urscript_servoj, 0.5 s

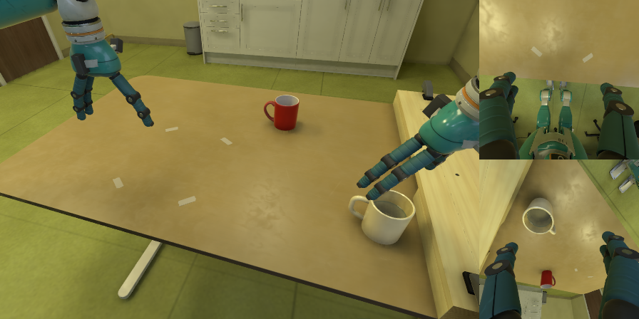R joints 50 96 -5 71 -75 95 45, 502 -554 926, 18 24 -95, -66 75 6, 126, tips 0 -75 146, 12 74 147, -12 74 147. L joints 126 38 -66 85 -81 103 -14, 507 -9 961, 0 0 -100, 0 -100 0, 126, tips 0 75 145, 12 -74 147, -12 -74 147. Torso joints 355. Camera 105 -394 1239, 74 23 -63, 27 -96 -2
servoj([0.8715, 1.6828, -0.0850, 1.2352, -1.3124, 1.6666, 0.7883]) # right
rq_move(0) # right
set_thumb([0.000, -0.075, 0.146]) # right
set_index([0.012, 0.074, 0.147]) # right
set_middle([-0.012, 0.074, 0.147]) # right
servoj([2.1945, 0.6712, -1.1438, 1.4803, -1.4054, 1.7977, -0.2401]) # left
rq_move(0) # left
set_thumb([0.000, 0.075, 0.145]) # left
set_index([0.012, -0.074, 0.147]) # left
set_middle([-0.012, -0.074, 0.147]) # left
set_torso([0.355])

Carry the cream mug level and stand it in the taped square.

servoj([1.2116, 1.4345, -0.2730, 0.7345, -1.4929, 1.7294, 0.1312]) # right
